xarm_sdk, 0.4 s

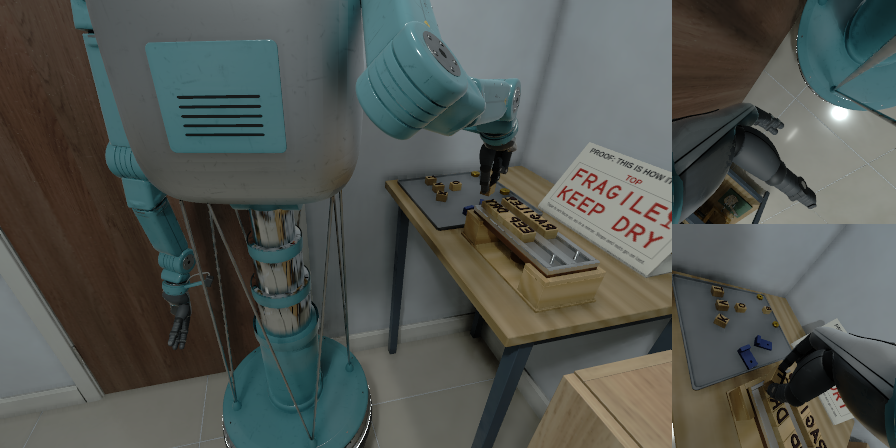R 68 -472 936, 0 0 -100, 76 -65 0, 13, tips 15 27 124, 15 65 125, 7 45 63. L -74 278 542, -82 -3 -57, -54 -29 79, 96, tips 15 12 123, 21 -106 124, 4 -106 125. Base. Camera -648 -204 1268, 85 8 -52, 8 -100 -3
right.set_servo_cartesian([67.8, -472.1, 936.3, -179.8, -0.2, 49.3])
right.set_gripper_position(112)
right.move_thumb(14.8, 27.1, 124.0)
right.move_index(15.0, 64.6, 125.2)
right.move_middle(7.0, 44.8, 62.8)
left.set_servo_cartesian([-73.9, 278.4, 541.7, 125.9, 12.9, -78.8])
left.set_gripper_position(850)
left.move_thumb(15.2, 12.0, 123.1)
left.move_index(21.2, -105.7, 124.2)
left.move_middle(4.1, -106.2, 125.3)
base.move(0.0, 0.0, 0.0)

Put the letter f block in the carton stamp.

right.set_servo_cartesian([0.0, -517.6, 936.3, -179.6, 0.3, 33.5])
right.set_gripper_position(0)
right.move_thumb(15.8, 40.8, 120.4)
right.move_index(16.8, 52.5, 121.7)
right.move_middle(6.9, 44.9, 62.7)
left.set_servo_cartesian([-73.7, 278.6, 541.8, 126.0, 12.9, -78.8])
base.move(-0.1, 0.0, 0.0)
